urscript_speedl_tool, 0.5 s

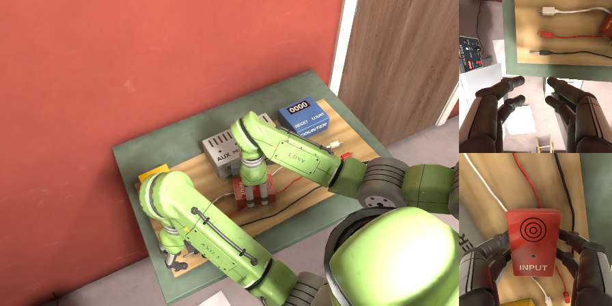R -6 914 553, 0 100 0, 17 0 -99, 66, tips 18 -43 147, 18 39 146, -18 38 147, -18 -44 147. L -151 810 335, 0 100 0, 88 0 47, 36, tips 18 26 147, 18 -26 147, -18 -26 147, -18 26 147. Base. Camera 956, -6 80 60, 100 8 0

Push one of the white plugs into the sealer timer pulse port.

speedl(in_tool([0.002, -0.004, -0.075, 0.00, 0.00, 0.00]), a=5) # right
rq_move(156) # right
set_thumb([0.000, 0.021, -0.004]) # right
set_index([0.000, -0.029, -0.009]) # right
set_middle([0.000, -0.028, -0.009]) # right
set_ring([0.000, 0.029, -0.007]) # right
speedl(in_tool([0.000, 0.001, -0.001, 0.00, 0.00, 0.00]), a=5) # left
rq_move(182) # left
set_thumb([0.000, 0.000, 0.000]) # left
set_index([0.000, 0.000, 0.000]) # left
set_middle([0.000, 0.000, 0.000]) # left
set_ring([0.000, 0.000, 0.000]) # left
set_base([0.000, 0.000, 0.000])
